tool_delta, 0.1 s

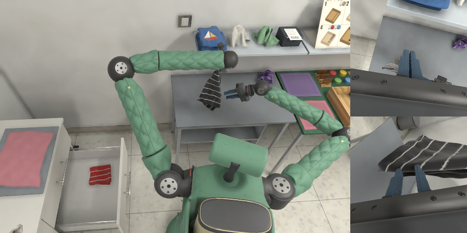R 352 1151 1055, -83 53 19, -51 -85 12, 26. L 267 946 1092, -6 74 67, 100 1 8, 2. Base. Camera 2120, 2 79 61, 100 -3 0

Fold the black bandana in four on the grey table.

R500500493500500500504 L500500500500500500498 B500500500
